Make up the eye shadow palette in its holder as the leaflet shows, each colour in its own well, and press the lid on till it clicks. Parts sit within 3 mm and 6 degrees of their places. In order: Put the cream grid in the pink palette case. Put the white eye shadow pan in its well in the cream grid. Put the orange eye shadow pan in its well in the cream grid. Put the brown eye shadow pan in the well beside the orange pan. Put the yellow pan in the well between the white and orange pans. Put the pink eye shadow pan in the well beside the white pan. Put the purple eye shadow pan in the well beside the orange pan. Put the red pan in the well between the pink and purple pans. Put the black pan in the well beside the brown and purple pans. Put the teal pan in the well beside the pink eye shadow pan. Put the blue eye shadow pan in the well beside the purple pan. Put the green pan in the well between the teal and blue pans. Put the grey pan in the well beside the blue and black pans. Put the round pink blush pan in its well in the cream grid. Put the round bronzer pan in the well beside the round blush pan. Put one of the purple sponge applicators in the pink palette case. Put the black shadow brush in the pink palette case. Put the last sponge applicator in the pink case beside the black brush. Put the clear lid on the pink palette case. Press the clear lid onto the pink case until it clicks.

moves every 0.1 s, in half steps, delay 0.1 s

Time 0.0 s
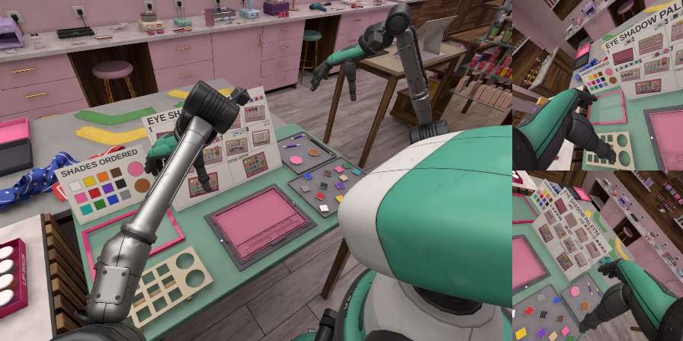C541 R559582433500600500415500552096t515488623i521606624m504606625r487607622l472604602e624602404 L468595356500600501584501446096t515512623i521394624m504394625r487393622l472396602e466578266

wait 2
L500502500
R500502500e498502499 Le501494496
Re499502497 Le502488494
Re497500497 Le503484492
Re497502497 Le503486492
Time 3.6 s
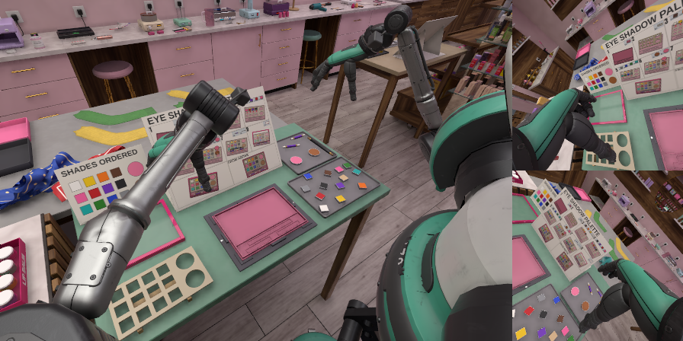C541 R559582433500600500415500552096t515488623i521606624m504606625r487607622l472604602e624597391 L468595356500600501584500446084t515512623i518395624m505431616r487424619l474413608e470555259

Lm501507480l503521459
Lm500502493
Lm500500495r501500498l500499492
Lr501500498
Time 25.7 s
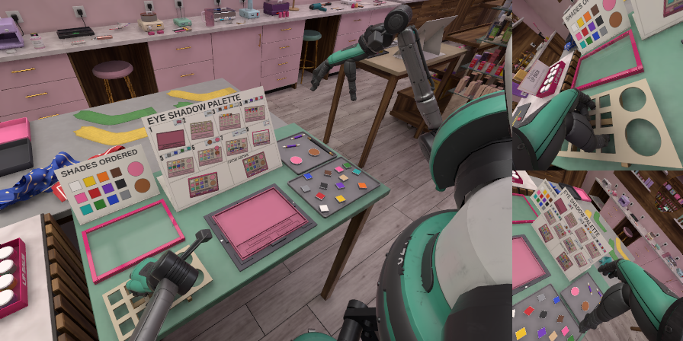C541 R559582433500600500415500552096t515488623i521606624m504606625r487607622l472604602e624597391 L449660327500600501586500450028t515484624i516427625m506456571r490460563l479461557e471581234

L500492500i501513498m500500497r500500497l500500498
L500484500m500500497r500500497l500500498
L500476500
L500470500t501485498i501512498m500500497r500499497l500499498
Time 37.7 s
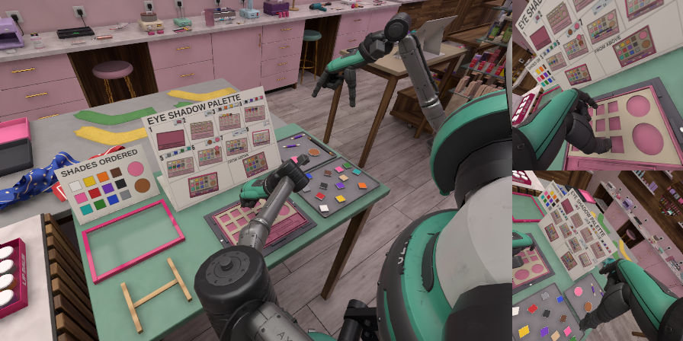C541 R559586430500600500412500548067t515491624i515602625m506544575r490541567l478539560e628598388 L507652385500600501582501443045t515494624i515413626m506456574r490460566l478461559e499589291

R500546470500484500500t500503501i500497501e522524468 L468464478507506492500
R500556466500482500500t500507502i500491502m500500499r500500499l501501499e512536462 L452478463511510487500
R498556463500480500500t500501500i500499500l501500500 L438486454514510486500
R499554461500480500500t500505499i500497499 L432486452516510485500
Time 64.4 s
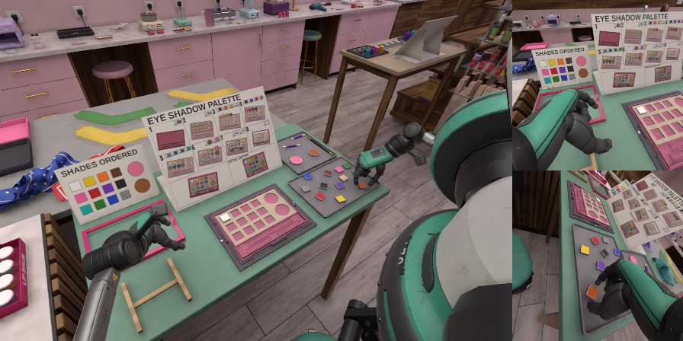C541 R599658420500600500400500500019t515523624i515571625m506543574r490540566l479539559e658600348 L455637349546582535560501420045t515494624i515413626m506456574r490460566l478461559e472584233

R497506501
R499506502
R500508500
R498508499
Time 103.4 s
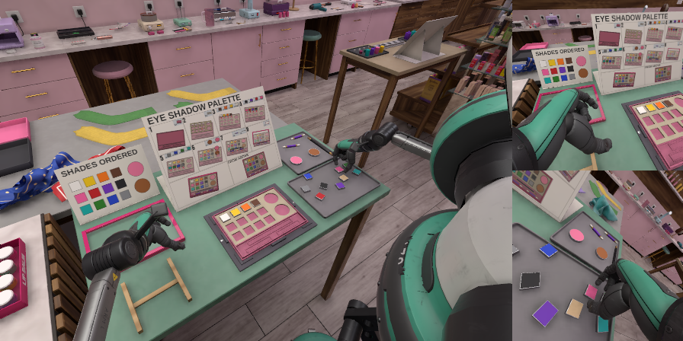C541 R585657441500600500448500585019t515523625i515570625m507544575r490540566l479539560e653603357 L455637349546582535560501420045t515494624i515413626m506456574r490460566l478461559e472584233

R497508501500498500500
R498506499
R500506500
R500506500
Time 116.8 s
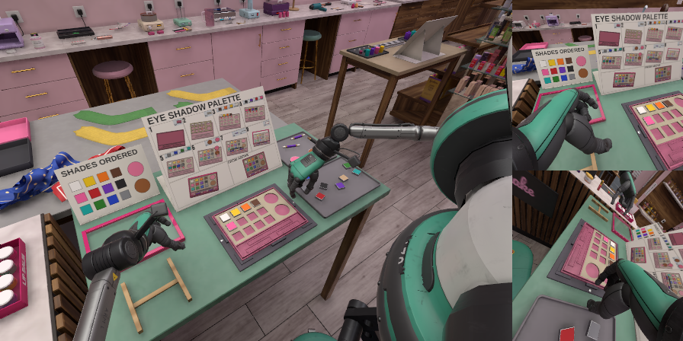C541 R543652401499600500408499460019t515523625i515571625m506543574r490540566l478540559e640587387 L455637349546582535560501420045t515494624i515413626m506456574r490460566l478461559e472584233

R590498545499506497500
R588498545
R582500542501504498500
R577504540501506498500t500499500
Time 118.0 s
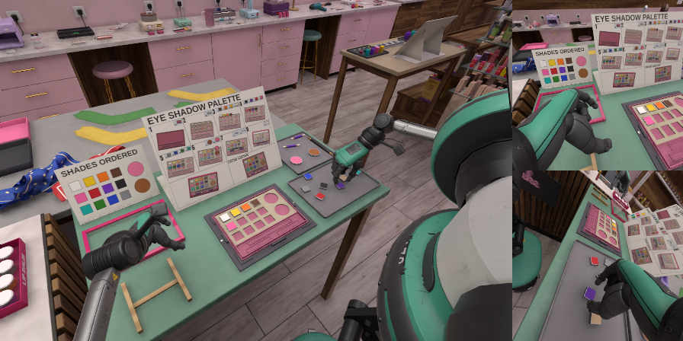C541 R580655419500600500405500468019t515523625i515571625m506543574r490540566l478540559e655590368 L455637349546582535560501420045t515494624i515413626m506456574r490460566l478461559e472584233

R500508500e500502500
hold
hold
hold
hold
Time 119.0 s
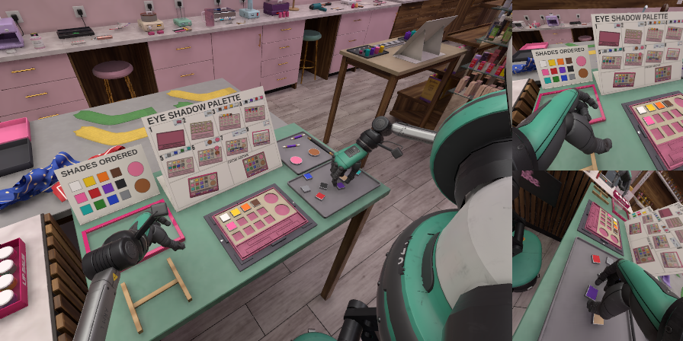C541 R580657420500600500405500468019t515523625i515571625m506543574r490540566l478540559e654591369 L455637349546582535560501420045t515494624i515413626m506456574r490460566l478461559e472584233

R498506499
R500508500
R500508500
R500508500
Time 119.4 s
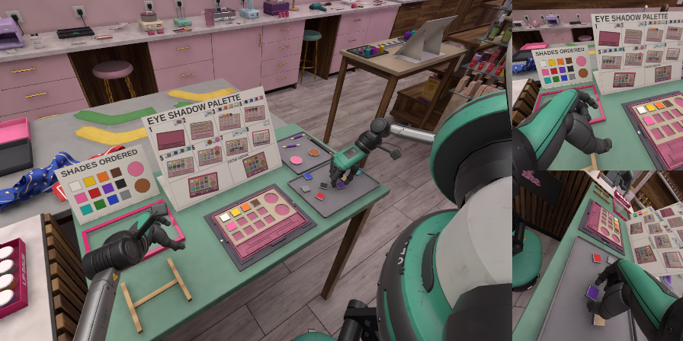C541 R579659420500600500406500467019t515523625i515571625m506543574r490540566l478540559e654591370 L455637349546582535560501420045t515494624i515413626m506456574r490460566l478461559e472584233

R500508500
R500506500
R500500500
Rt500500499i500501500
hold
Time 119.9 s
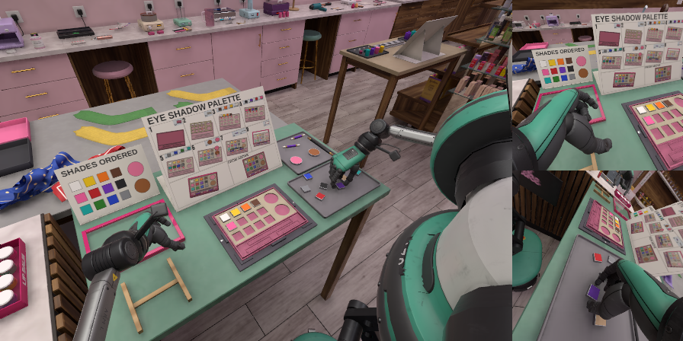C541 R579660420500600500406500467019t515522625i515571625m506543574r490540566l478540559e653592370 L455637349546582535560501420045t515494624i515413626m506456574r490460566l478461559e472584233

hold
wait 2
Rt500503500i499497500
Rt500504500i499496500
Ri500495500
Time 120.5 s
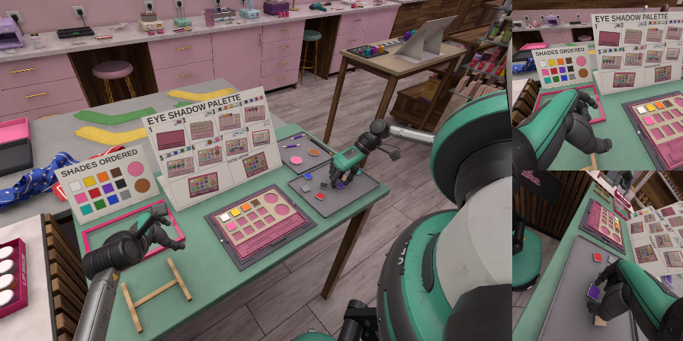C541 R579660420500600500406500467020t515522624i515571625m506543574r490540566l478540559e653592370 L455637349546582535560501420045t515494624i515413626m506456574r490460566l478461559e472584233

Rt500503501i500495500
Rt500503501i501494500
Rt500503500i500494500
Rt500502499i500498499
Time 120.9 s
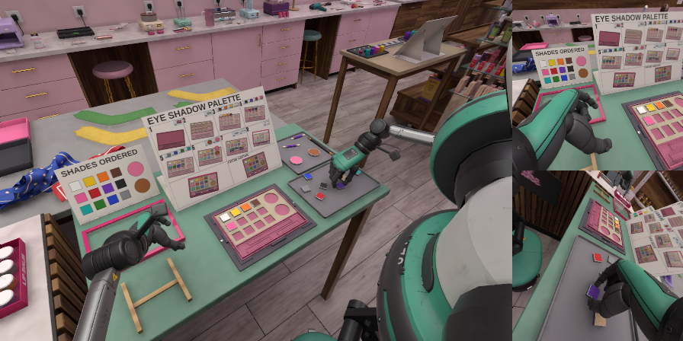C541 R579660420500600500406500467013t515527624i515567626m506543574r490540566l478540559e653592370 L455637349546582535560501420045t515494624i515413626m506456574r490460566l478461559e472584233

Rt500506498i500494498m500500498r500500499l501500499
Rt500507498i501494498m500500497r500500497l501500497
Rm500500497
Rm500500497r500500497
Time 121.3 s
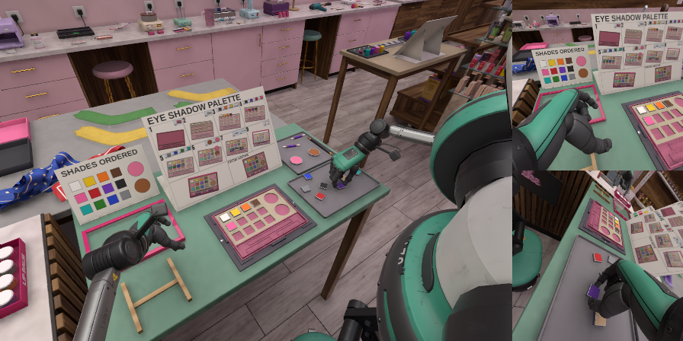C541 R579660420500600500406500467011t515528624i515565625m506543572r490540564l479540557e653592370 L455637349546582535560501420045t515494624i515413626m506456574r490460566l478461559e472584233

R500498500m500500497r500500497l500500498
R500490500m500500497l500500498
R500480500
R500472500m500501498r500501498l500501498
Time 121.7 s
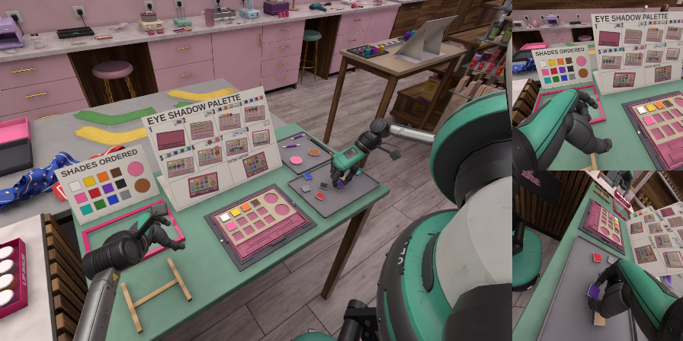C541 R579659420500600500406500467011t515528624i515565625m506544569r490540561l479540555e654592370 L455637349546582535560501420045t515494624i515413626m506456574r490460566l478461559e472584233

R496468499
R484470492500498500500
R467480484500496500500
R449488475500496500500
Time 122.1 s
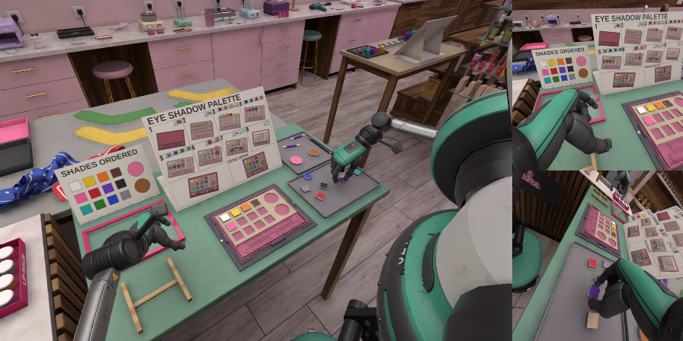C541 R577653419500600500406500466012t515528624i515565625m506545567r490541559l478541553e654590370 L455637349546582535560501420045t515494624i515413626m506456574r490460566l478461559e472584233

R435494468500494500500
R423496460500492500500e479490535
R416496457500492500500e474486544
R413498458499492502500e465484549
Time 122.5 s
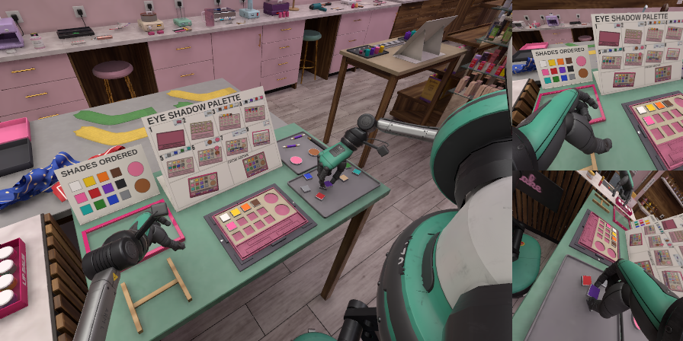C541 R563652412500600500408501462012t515528624i515565625m506545567r490541559l478541553e651589375 L455637349546582535560501420045t515494624i515413626m506456574r490460566l478461559e472584233

R412500460499492502500
R410498461499492502500
R410500461499494502500
R414498462501494503500
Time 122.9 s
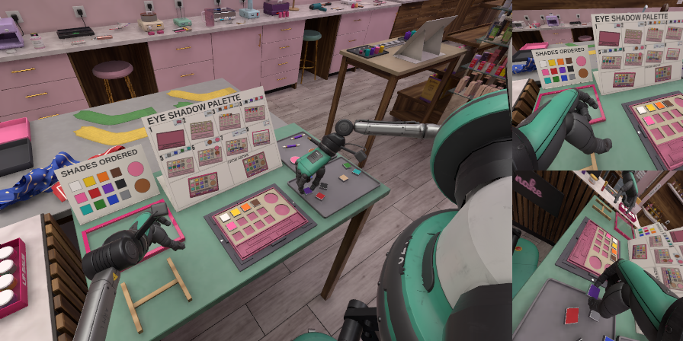C541 R545652403501600500410501456012t515528624i515565625m506545567r490541559l478541553e642585386 L455637349546582535560501420045t515494624i515413626m506456574r490460566l478461559e472584233

R416498461501492503500t501505499m500500499r500501500
R417498459499492502500
R417498459499492502500
R422498463499494502500
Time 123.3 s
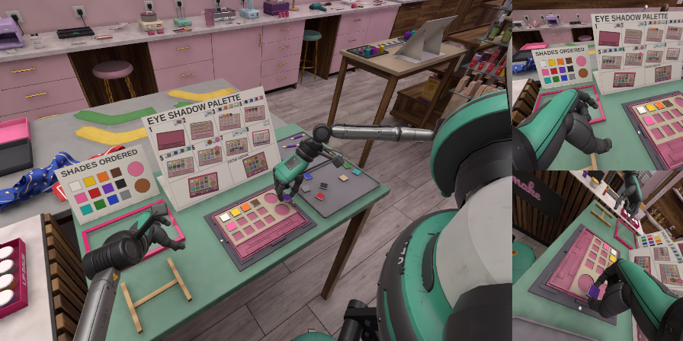C541 R530652396501600500412501452012t515528624i515565625m506545566r490542559l478541553e630591392 L455637349546582535560501420045t515494624i515413626m506456574r490460566l478461559e472584233

R426496465499494502500
R431496467499494502500
R437496469501494503500
R446498474502494501500
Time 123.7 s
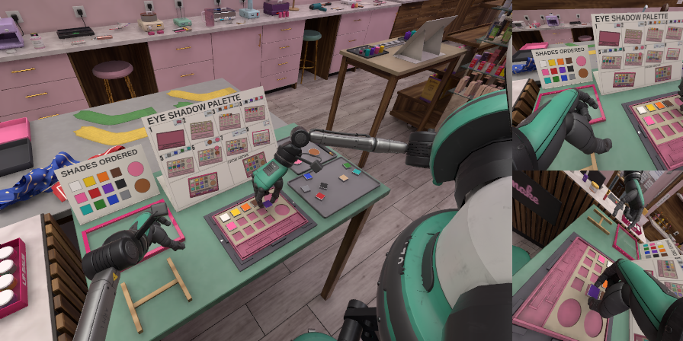C541 R512651388500600499415500447012t515528624i515565625m506545566r490542559l478541553e615601391 L455637349546582535560501420045t515494624i515413626m506456574r490460566l478461559e472584233

R452500479
R464506483499498502500
R477512487499498502500
R489518494
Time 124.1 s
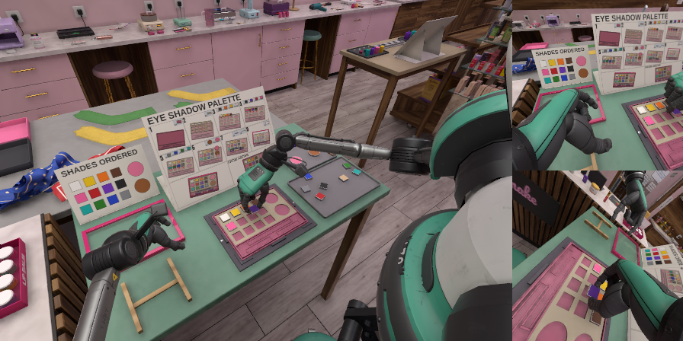C541 R503652384500600500416500445012t515528624i515565625m506545566r490542559l478541553e605606389 L455637349546582535560501420045t515494624i515413626m506456574r490460566l478461559e472584233

R497520497
R501518498
R501514498
hold
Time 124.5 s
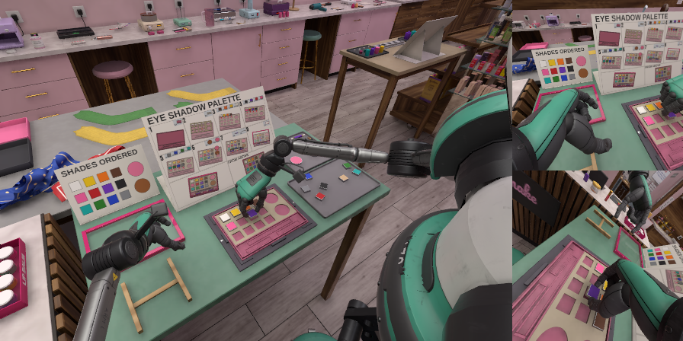C541 R503656383500600500417500445012t515528624i515565625m506545566r490542559l478541553e604607388 L455637349546582535560501420045t515494624i515413626m506456574r490460566l478461559e472584233

hold
hold
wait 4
R502500501500496500500
R501502503500494500500
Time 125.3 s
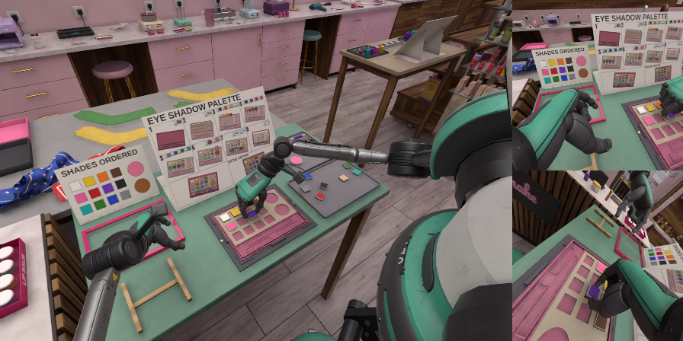C541 R503657383500600500417500445012t515528624i515565625m506545566r490542559l478541553e604607388 L455637349546582535560501420045t515494624i515413626m506456574r490460566l478461559e472584233

R501502503
R502502501
R502502501
hold
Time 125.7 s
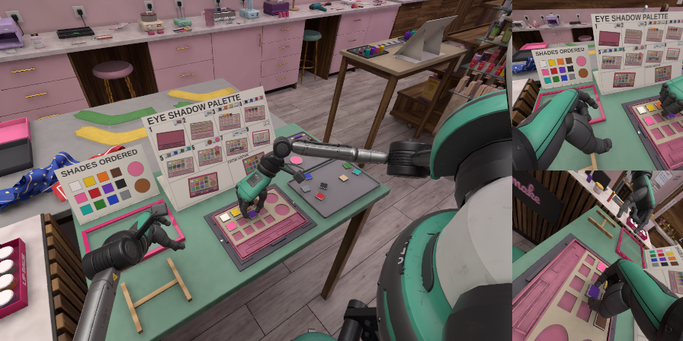C541 R503657384500600500418500443012t515528624i515565625m506545566r490542559l478541553e604607388 L455637349546582535560501420045t515494624i515413626m506456574r490460566l478461559e472584233

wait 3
Rt500503499i500497499
Rt500501500i500500501
Rt500499500i500501500
Rt500498500i500502500
Rt500498500i500502499
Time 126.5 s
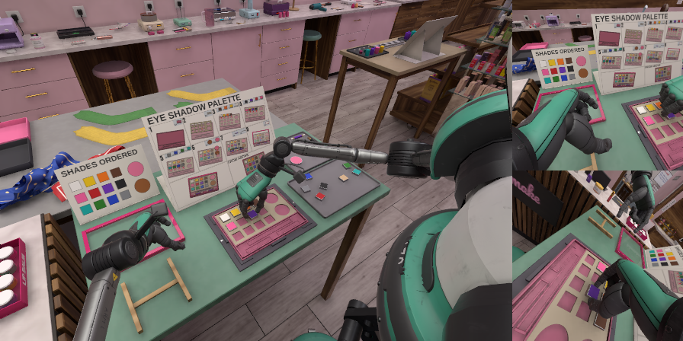C541 R503657384500600500418499443013t515527624i515566626m506544566r490542559l478541553e604607388 L455637349546582535560501420045t515494624i515413626m506456574r490460566l478461559e472584233

Rt500498500i500502500
Rt500499500i500502500
Rm500499503r500500502l500500502
Ri500502500
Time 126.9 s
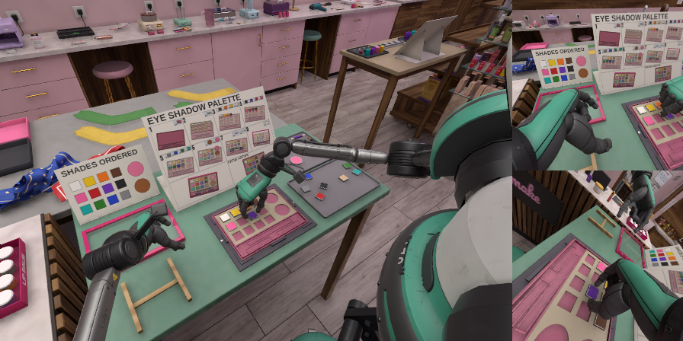C541 R503657384500600500418500443016t515525624i515568625m506544566r490542559l478541553e604607388 L455637349546582535560501420045t515494624i515413626m506456574r490460566l478461559e472584233

Ri500501500m500500502
Rm500500501r500499501l500499501
Rm500500502r500499503l500500502
Rr500498503l500500502
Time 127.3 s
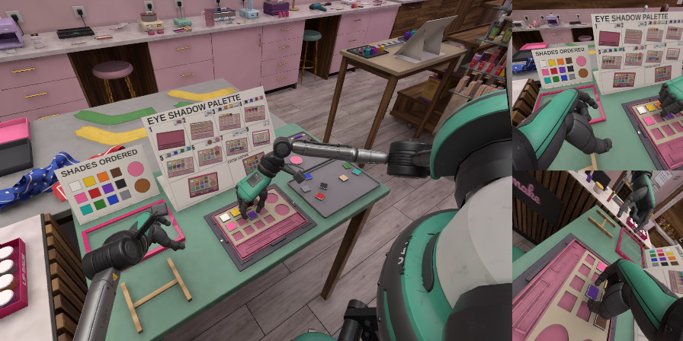C541 R503657384500600500418500443017t515525624i515570625m506544569r490541561l478540556e604607388 L455637349546582535560501420045t515494624i515413626m506456574r490460566l478461559e472584233

Rm500500502r500499503
Rm500500502r500500502l500500501
R502494501m500500502r500500502l501499502
R504486499m500500502l501499502
R508480501500502500500m500500502
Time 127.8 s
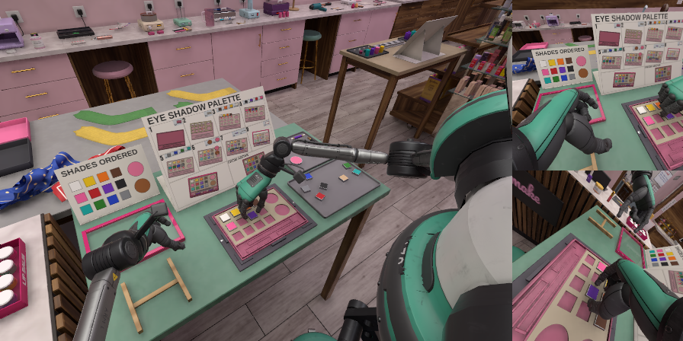C541 R503657384500600500418500443017t515525624i515570625m507543572r490540565l478540558e604607388 L455637349546582535560501420045t515494624i515413626m506456574r490460566l478461559e472584233

R511476504500506500500m500500502
R520482509500512500500
R529490513500520500500
R539498516500526500500t500499500
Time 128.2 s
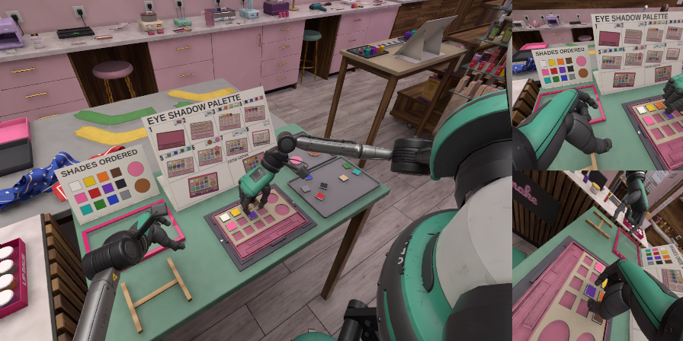C541 R505653384499600500416500445017t515525624i515570625m507543574r490540566l479539559e607605389 L455637349546582535560501420045t515494624i515413626m506456574r490460566l478461559e472584233

R545500516500530500500
R551500518500534500500
R554498522500536500500
R555498524500536500500i500501500
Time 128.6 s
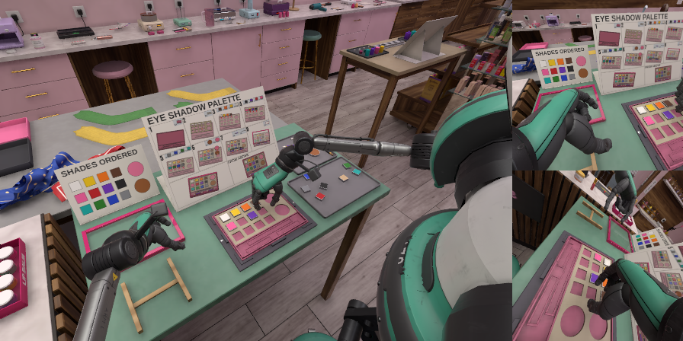C541 R514653388499600500406499465017t515524624i515570625m507543574r490540566l479539559e620601389 L455637349546582535560501420045t515494624i515413626m506456574r490460566l478461559e472584233

R556498522501536498500
R555498520501536498500e557456495
R555498518500534500500e556456493
R555498518500534500500t500499500
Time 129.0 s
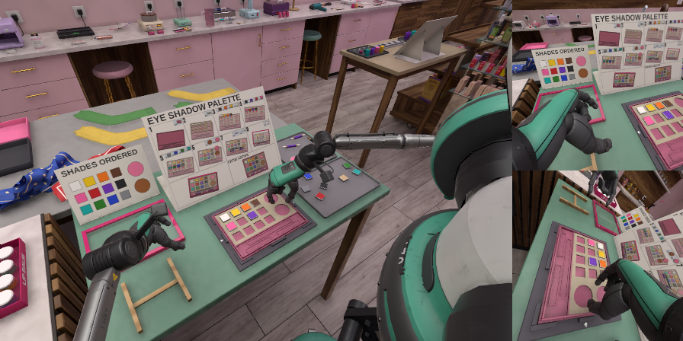C541 R526652393500600500400500491018t515524624i515570625m507543574r490540566l479539559e633591389 L455637349546582535560501420045t515494624i515413626m506456574r490460566l478461559e472584233

R555500518500536500500
R555500520501536498500
R556502520499536497500
R558502523501536498500
